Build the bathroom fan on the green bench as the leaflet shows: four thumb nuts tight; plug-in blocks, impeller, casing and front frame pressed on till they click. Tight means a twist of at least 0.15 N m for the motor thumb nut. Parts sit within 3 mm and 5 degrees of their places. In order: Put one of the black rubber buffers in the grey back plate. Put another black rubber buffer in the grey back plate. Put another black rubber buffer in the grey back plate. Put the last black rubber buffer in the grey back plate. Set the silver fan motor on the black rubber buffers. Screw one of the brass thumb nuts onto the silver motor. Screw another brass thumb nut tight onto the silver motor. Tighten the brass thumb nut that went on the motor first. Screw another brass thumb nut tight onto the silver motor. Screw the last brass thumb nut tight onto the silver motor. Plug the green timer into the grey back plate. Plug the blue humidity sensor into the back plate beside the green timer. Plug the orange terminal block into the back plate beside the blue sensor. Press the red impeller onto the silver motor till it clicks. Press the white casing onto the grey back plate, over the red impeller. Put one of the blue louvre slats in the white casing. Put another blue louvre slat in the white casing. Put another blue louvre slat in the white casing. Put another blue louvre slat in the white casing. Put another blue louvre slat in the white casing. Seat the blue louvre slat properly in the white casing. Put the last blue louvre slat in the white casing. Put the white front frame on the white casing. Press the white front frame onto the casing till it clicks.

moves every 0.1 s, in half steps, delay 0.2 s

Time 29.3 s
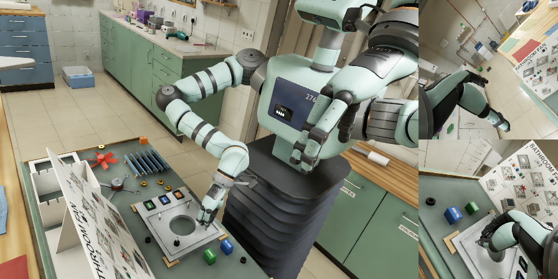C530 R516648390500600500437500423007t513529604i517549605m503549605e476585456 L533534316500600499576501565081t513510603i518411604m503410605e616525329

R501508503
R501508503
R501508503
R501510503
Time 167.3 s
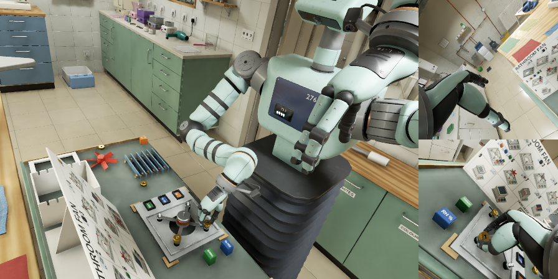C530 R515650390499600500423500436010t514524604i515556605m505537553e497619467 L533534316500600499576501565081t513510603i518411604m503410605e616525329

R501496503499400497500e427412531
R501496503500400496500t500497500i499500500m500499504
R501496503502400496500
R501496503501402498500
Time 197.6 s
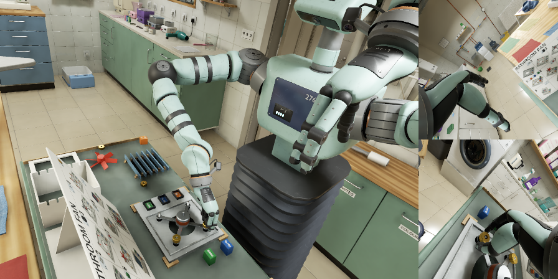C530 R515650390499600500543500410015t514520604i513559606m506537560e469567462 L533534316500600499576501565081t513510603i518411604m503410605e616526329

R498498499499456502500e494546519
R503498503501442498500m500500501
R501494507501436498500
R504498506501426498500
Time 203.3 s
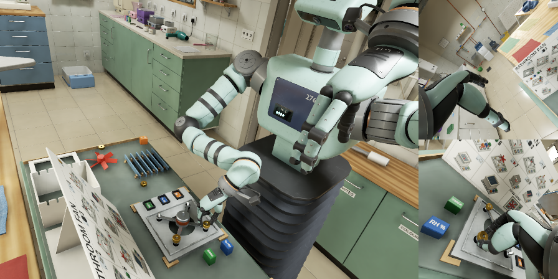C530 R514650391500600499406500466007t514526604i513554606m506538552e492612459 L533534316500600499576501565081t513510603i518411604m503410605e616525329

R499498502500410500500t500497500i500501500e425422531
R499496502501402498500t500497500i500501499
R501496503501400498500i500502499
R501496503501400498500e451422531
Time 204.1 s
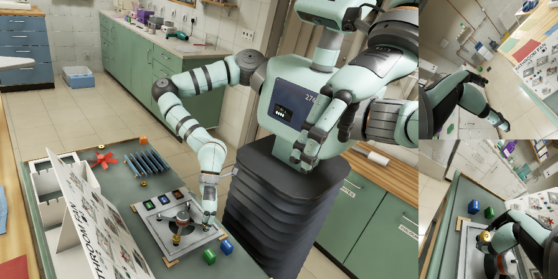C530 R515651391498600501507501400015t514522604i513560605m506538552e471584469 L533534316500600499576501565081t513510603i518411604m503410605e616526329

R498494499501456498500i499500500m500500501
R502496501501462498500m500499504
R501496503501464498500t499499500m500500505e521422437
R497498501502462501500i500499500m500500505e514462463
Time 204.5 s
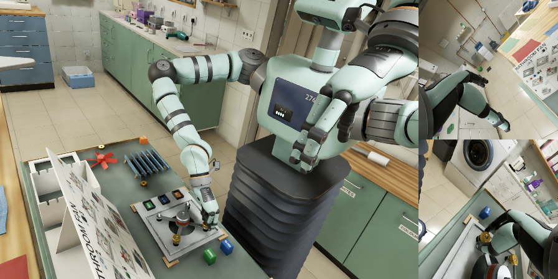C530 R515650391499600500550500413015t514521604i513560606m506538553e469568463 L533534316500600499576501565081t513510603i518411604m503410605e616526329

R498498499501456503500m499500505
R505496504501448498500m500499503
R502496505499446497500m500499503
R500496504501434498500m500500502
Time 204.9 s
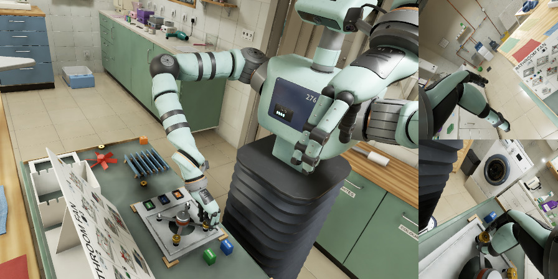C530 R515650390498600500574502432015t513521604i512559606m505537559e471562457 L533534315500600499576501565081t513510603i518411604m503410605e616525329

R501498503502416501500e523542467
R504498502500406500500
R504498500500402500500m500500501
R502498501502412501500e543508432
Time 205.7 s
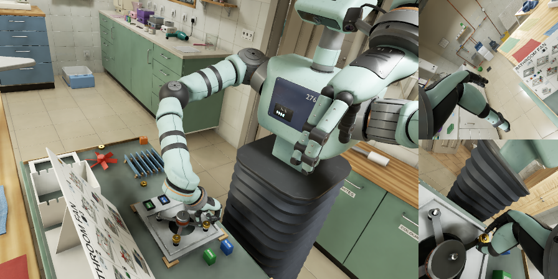C530 R515650391501600500593499537015t513521604i512559606m505536562e481577444 L533534315500600499576501565081t513510603i518411604m503410605e616525329

hold
Ri500498500
R499498502499502502500t499504501i500494500
R500498500499504502500
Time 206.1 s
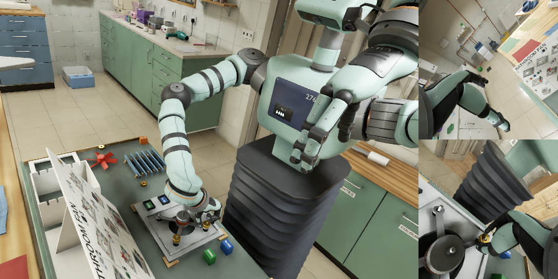C530 R515650391500600500589500546014t513521604i512559606m505536562e482577442 L533534316500600499576501565081t513510603i518411604m503410605e616525329

R499496502500512500500t500505500i501495500
R501496503500524500500t500504499i501495499
R501498503498550499500t501514495i502486495m500500498
R500498500498576499500t502522492i503479491m500500497e464494552
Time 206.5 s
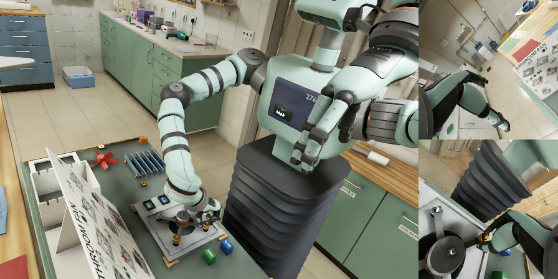C530 R515650390499600500592500540009t513523605i513554606m505536562e482577443 L533534315500600499576501565081t513510603i518411604m503410605e616525329

R497496501498588499500t503521492
R497496501498588499500t504525490i505476489m500500497
R496496500498582499500t503526488i505474487e472474544
R495496502500576500500t503526489m500500497
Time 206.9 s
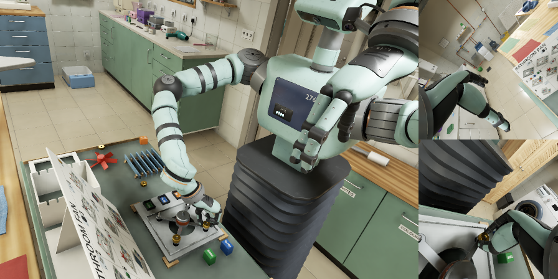C530 R515650390499600500599501485006t513525604i513552605m506537560e475576452 L533534316500600499576501565081t513510603i518411604m503410605e616525329

R497496503500570500500t503524490i505475488
R497496503497562501500t503522491i504476489m500500497
R497498503497548501500t503520492i503478490e512420464
R498496505501536498500t502518493i504480492m500500498e523426453
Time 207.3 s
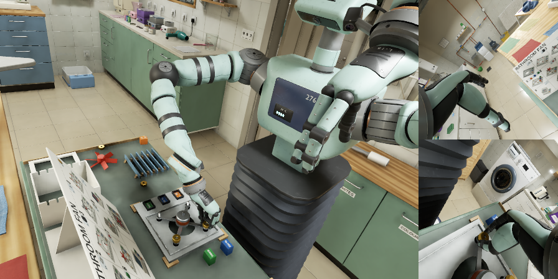C530 R515650390499600501576501435006t513526604i513553605m506537556e471568459 L533534316500600499576501565081t513510603i518411604m503410605e616526329

R499496506501530498500t501517494i503481492m500501498e498492504
R501498507500532500500t501518494i500478491
R497498507499546502500t504523491i501475488
R497496507499556502500t506526489i500473486
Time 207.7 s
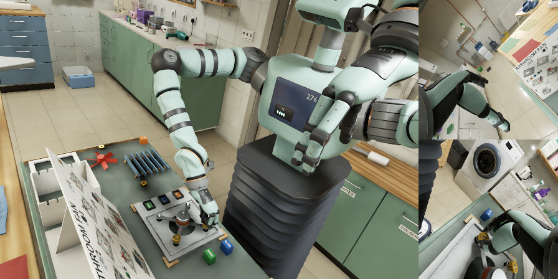C530 R515650390500600501555500417006t512526604i516552605m506537554e472557454 L533534315500600500576500565081t513510603i518411604m503410605e616525329

R497496507499560502500t510529485i499468481
R496498505497560503500t509527487i503469483
R496498505497560503500t507524489i505471486m500500499
R495496507499560502500t504521491i504475488
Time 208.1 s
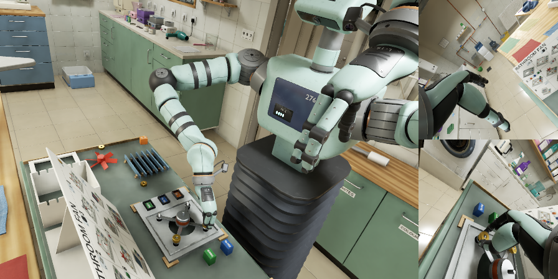C530 R515650390500600501523501403005t512528604i514554605m506538553e469576467 L533534316500600499576501565081t513510603i518411604m503410605e616525329

R497498507500560500500t501517493i504478491
R499498506499560502500t497513495i503482493
R501496507499562502500t496512496i502483494e527544479
R501498507499566502500t496513496i503481493
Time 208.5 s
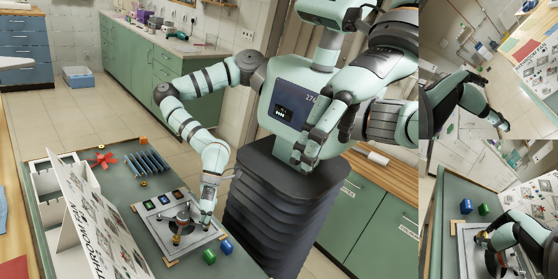C530 R514650391501600500473500404006t519527604i513554605m506538552e472588470 L533534315500600499576501565081t513510603i518411604m503410605e616525329

R501498507499574502500t497517494i504477491
R501496507501580503500t498520492i505475489e555560463
R502498505501584503500
R503498503501576503500t499522491i503473487
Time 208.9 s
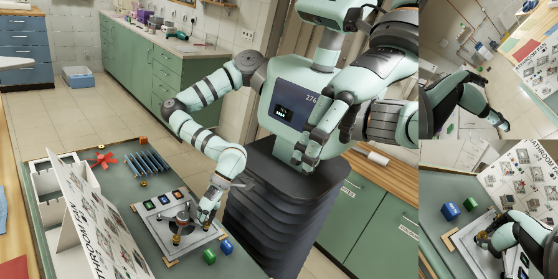C530 R514650391500600499434500425006t517526604i513553605m506538552e480599465 L533534315500600500576501565081t513510603i518411604m503410605e616525329

R503496503501544503500i505475488e544536480
R502496505499514502500t499522491i504476489
Rt500520492i504477490
Rt500519493i504478491
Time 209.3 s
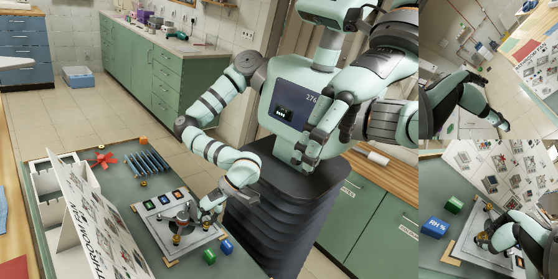C530 R514650391500600500406500467007t515526604i513553605m506538552e492611459 L533534315500600499576501565081t513510603i518411604m503410605e616525329

R502498505502498501500t499513496i501485495
R503498503502490501500t500503499i502496499
R501498503502474501500t500499500i501500500
R501498503500444500500t500498500i501501500
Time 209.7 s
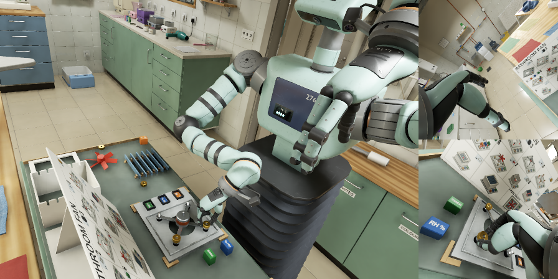C530 R514650391500600499406499467007t515526604i513553605m506538552e492611459 L533534315500600499576501565081t513510603i518411604m503410605e616525329

R501498503500418500500t500498500i501501500
R501498503501408498500t500497500i501501500e431424533
R501496503501406498500t500496500i501502499
R501496503501404498500
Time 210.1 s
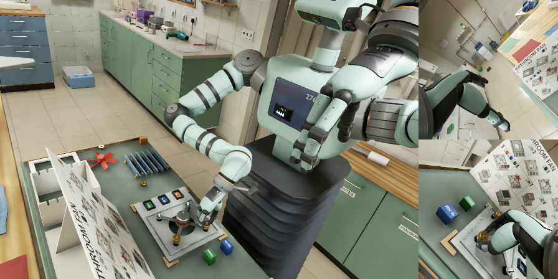C530 R514651391499600500431499428011t515523604i514557606m506538552e483602462 L533534316500600499576501565081t513510603i518411604m503410605e616525329

R501496503501406498500t499499500e460424526
R501496503501406498500
R501496503501410498500
R499496502499430497500
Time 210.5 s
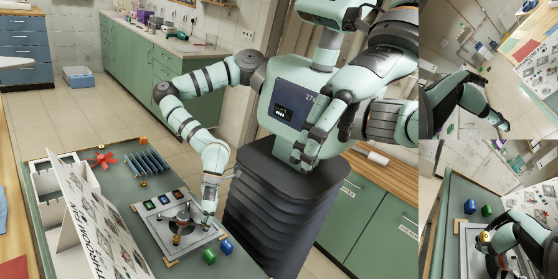C530 R515651391499600501494501400015t515521604i514559605m506538552e472587469 L533534316500600499576501565081t513510603i518411604m503410605e616525329

R497494501499452497500
R497496501501470498500
R499496502500482500500
hold
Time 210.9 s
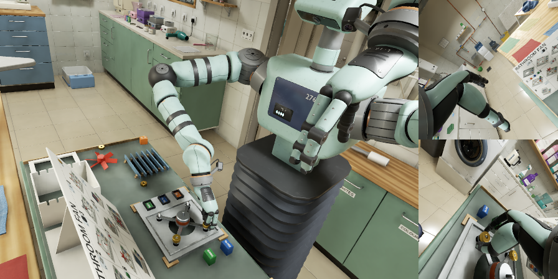C530 R515650391499600500541500409015t514521604i514559605m506538552e469572466 L533534316500600499576501565081t513510603i518411604m503410605e616525329

R501498503
hold
hold
Rt498503500i498499500m500499510
R502496501t498504500i498498500
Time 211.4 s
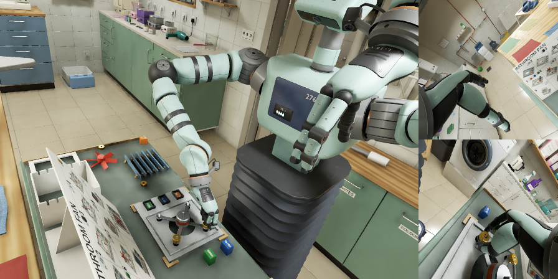C530 R514650391499600500545500411015t514521604i514559605m506538552e469568463 L533534316500600499576501565081t513510603i518411604m503410605e616525329

R504496502500502500500i499497500
R504498502500504500500t500503500i500496500
R501498503500506500500t500503500i500496500
R501498503500512500500i500501500
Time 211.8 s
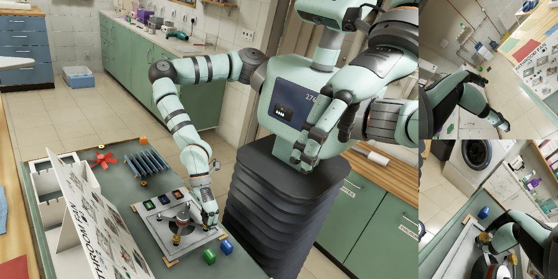C530 R515650391499600500545500410010t513524604i513557605m506536562e469568463 L533534316500600499576501565081t513510603i518411604m503410605e616525329

R501498503500520500500t500501500i500497500
R500498504500530500500t502518494i503481494m500500499
R501498503500540500500t504532484i506467483m500500497
R501498503498544499500t506537477i508461475
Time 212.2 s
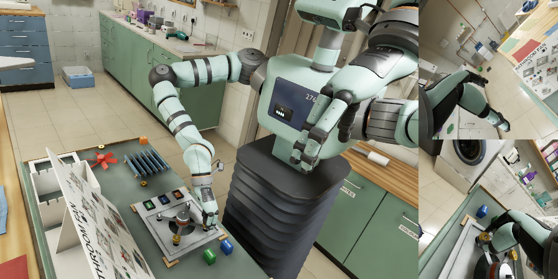C530 R515650391499600500534501406008t513526604i513556605m506537562e469572465 L533534316500600499576501565081t513510603i518411604m503410605e616525329

R501496503497544501500i507462476m500500497e509540510
R501496503499544502500t507537477i507462476m500500497
R499496502500538500500
R499496502500522500500m500500497
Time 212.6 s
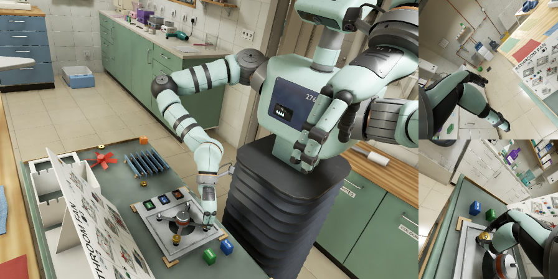C530 R515650391500600500502500400004t511529603i514554605m506537559e470582469 L533534316500600499576501565081t513510603i518411604m503410605e616525329

hold
R498496504499500502500
Rt510537477m500500498
hold
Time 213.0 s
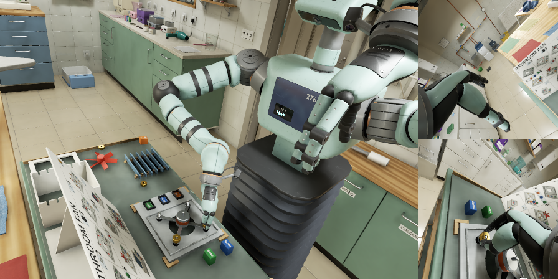C530 R515650390500600500487500401004t510529603i514554605m506537556e472586469 L533534316500600499576501565081t513510603i518411604m503410605e616525329

R499496502500504500500
R499496502500520500500i507462476m500501499
R498496504500534500500
R500496504500538500500
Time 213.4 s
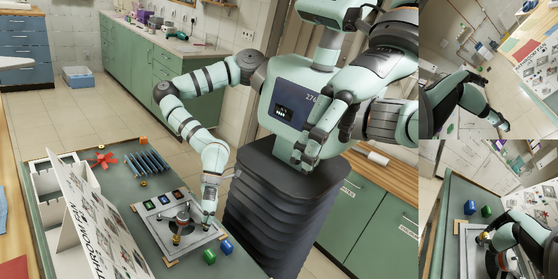C530 R515650390499600500486500401004t512528604i514554605m506537554e472587469 L533534316500600499576501565081t513510603i518411604m503410605e616525329

R501496503500540500500
R498496504499540502500e517526481
R498496504499534502500
R500496504500520500500
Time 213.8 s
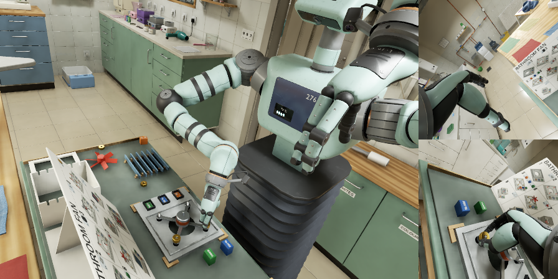C530 R515650390500600500456500410005t512528604i514554605m506538553e475593467 L533534315500600499576501565081t513510603i518411604m503410605e616525329

hold
R498496504
hold
R498496504499504502500
R498496504499520502500
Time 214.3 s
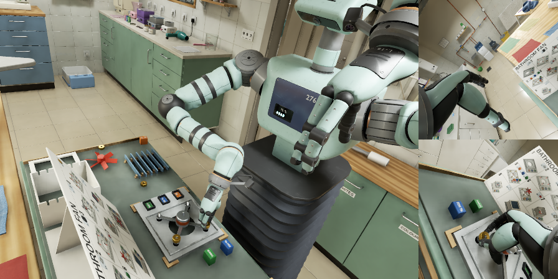C530 R515650390500600500445500416005t512528604i514554605m506538553e477596465 L533534315500600499576501565081t513510603i518411604m503410605e616526329

R498496504500534500500
R498496504500538500500
R498496504500540500500e528524482
R498496505500540500500t510537476
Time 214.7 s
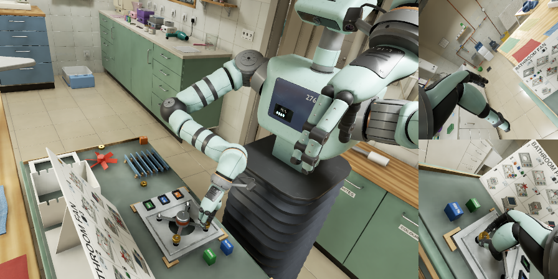C530 R515650390500600500434500425005t512528604i514554605m506538553e480599464 L533534315500600499576501565081t513510603i518411604m503410605e616526329

R498496505500536500500
hold
R498496504501506503500
hold
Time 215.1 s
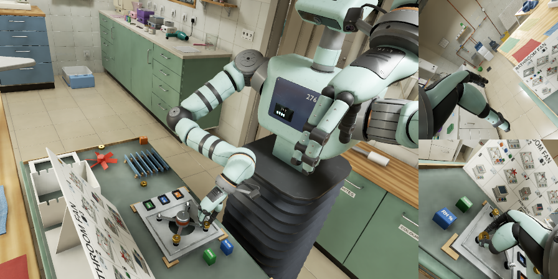C530 R515650390500600500416500446005t512528604i514554605m506538553e486605461 L533534315500600500576501565081t513510603i518411604m503410605e616525329

R498496505
R501498503500500500500
hold
R498496504
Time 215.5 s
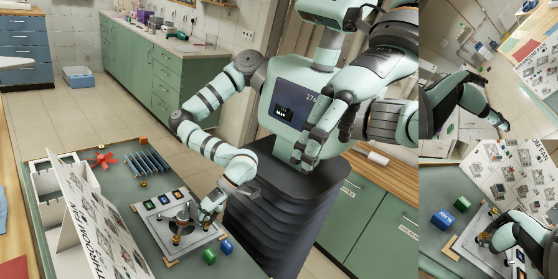C530 R515650390499600500414499448005t512528603i514554605m506538553e487606460 L533534316500600499576501565081t513510603i518411604m503410605e616525329

hold
R498496504500500500500t509530485i505469484
R499496506500494500500t503511497i501489497
R499496506500480500500t500499500i500501500
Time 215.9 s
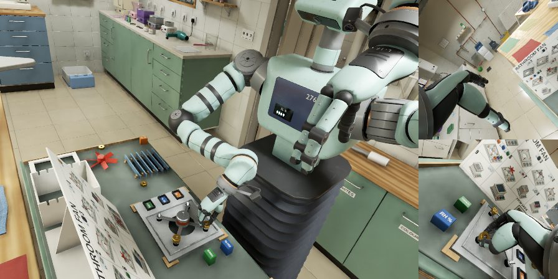C530 R515650390499600500415499448005t511528603i514554605m506538553e487606460 L533534316500600499576501565081t513510603i518411604m503410605e616525329

R498498505501450498500i500501500
R499498506501418498500t500499500i500501500
R500498504501404498500t499499500i500502500e438422536
R501496503500400500500t499497500i500503500
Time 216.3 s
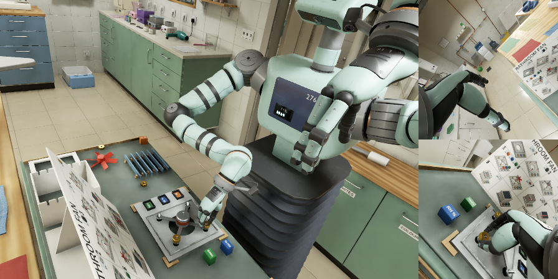C530 R515650390499600500431500427009t512526604i514557605m506538553e483602462 L533534315500600499576501565081t513510603i518411604m503410605e616525329

R501496503501398498500t499496499
R501496503501398498500t500498499e467410505
R503496503501398498500t501496500m500499504
R504496502502404496500i499499500m500499506
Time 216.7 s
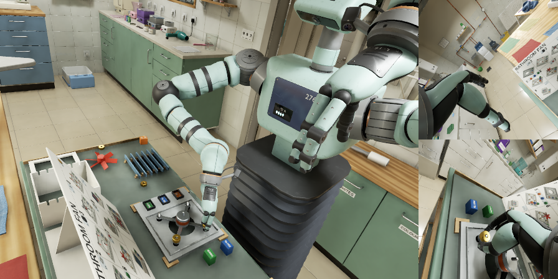C530 R515651391499600501490501401013t511524604i514560605m506538553e472586469 L533534316500600499576501565081t513510603i518411604m503410605e616525329

R502494501500428496500i499498500m500499506e515374417
R495492498496454498500t501499501i499499500m500500505e529396419
R495494498497466501500e509470474
R498494499500468500500
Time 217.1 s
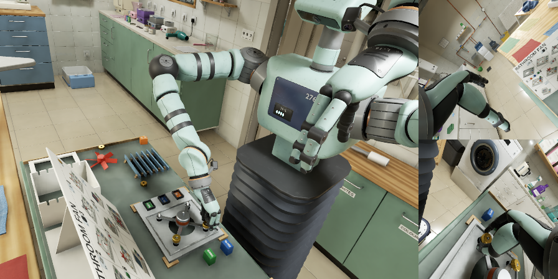C530 R515651391499600501557501418015t512520604i513559605m506536559e470562458 L533534316500600499576501565081t513510603i518411604m503410605e616525329

R502496505501466498500m499500501
R502496505501456498500
R500498504500434500500m500500501
R503496503500418500500m500500501
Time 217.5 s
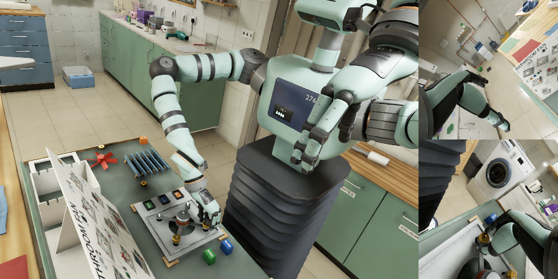C530 R515650390499600500576501435015t512520605i513559605m505536561e470563458 L533534316500600499576501565081t513510603i518411604m503410605e616526329

R504496502501428498500
R503498499501450498500
R502498501500470500500e515504476
R501496503499484502500
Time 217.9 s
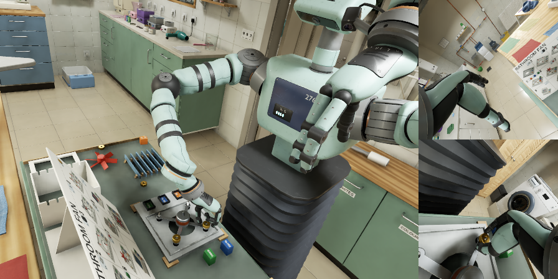C530 R515650391500600500597500478015t512520605i513559605m505536562e473576456 L533534316500600499576501565081t513510603i518411604m503410605e616526329

hold
R500500504502498501500
R498498504
hold
